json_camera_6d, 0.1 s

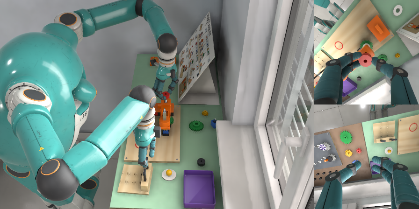R -32 163 1127, 3 76 64, 19 -64 75, 25, tips 0 -21 145, 12 21 146, -12 21 146. L 36 -45 1482, 0 75 66, 75 -44 50, 22, tips 0 19 144, 12 -20 146, -12 -20 146. Base. Camera 1114, -3 -76 -65
{"right": {"position": [-0.032, 0.163, 1.127], "rotation": [-0.981, -0.102, 0.164, 0.191, -0.637, 0.747], "gripper": 0.025, "thumb": [0.000, -0.021, 0.145], "index": [0.012, 0.021, 0.146], "middle": [-0.012, 0.021, 0.146]}, "left": {"position": [0.036, -0.045, 1.482], "rotation": [-0.665, -0.490, 0.563, 0.747, -0.436, 0.502], "gripper": 0.022, "thumb": [0.000, 0.019, 0.144], "index": [0.012, -0.020, 0.146], "middle": [-0.012, -0.020, 0.146]}, "base": [0.000, 0.000, 0.000]}

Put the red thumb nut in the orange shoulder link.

{"right": {"position": [-0.033, 0.163, 1.127], "rotation": [-0.981, -0.102, 0.163, 0.190, -0.637, 0.747], "gripper": 0.025, "thumb": [0.000, -0.021, 0.145], "index": [0.012, 0.021, 0.146], "middle": [-0.012, 0.021, 0.146]}, "left": {"position": [0.036, -0.043, 1.483], "rotation": [-0.665, -0.486, 0.568, 0.747, -0.432, 0.505], "gripper": 0.007, "thumb": [0.000, -0.007, 0.131], "index": [0.012, 0.002, 0.137], "middle": [-0.012, 0.003, 0.137]}, "base": [0.000, 0.000, 0.000]}
